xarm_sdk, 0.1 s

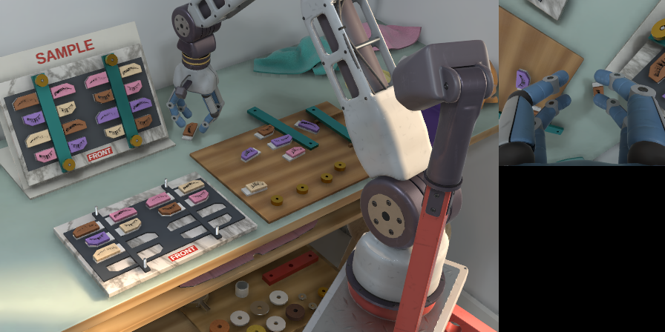R 838 -233 91, 4 -6 -100, 99 15 3, 32, tips 19 -24 147, 18 24 147, -18 24 146, -18 -24 147. Base. Camera 94 1056 1051, 34 -73 -59, -89 -46 5
arm.set_servo_cartesian([838.3, -233.4, 90.9, 178.5, 4.0, 98.6])
arm.set_gripper_position(215)
arm.move_thumb(18.5, -23.9, 146.7)
arm.move_index(18.4, 23.9, 146.5)
arm.move_middle(-18.4, 23.8, 146.2)
arm.move_ring(-18.4, -23.7, 146.5)
base.move(0.0, 0.0, 0.0)

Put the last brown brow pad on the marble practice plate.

arm.set_servo_cartesian([874.1, -286.2, 78.6, 179.4, 4.2, 103.6])
arm.set_gripper_position(216)
arm.move_thumb(18.5, -24.4, 146.7)
arm.move_index(18.4, 24.0, 146.5)
arm.move_middle(-18.4, 23.9, 146.2)
arm.move_ring(-18.4, -23.8, 146.4)
base.move(0.1, 0.2, 0.0)
